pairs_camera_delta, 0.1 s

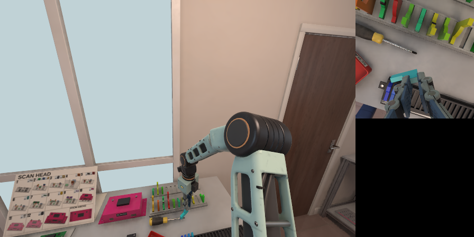R 52 455 628, 0 96 28, 70 -20 69, 13. Base. Camera 757, 0 -96 -28

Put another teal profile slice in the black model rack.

position x=+6 y=+3 z=-12 rotation rx=-0.5 ry=-9.1 rz=-2.6 grip=-5
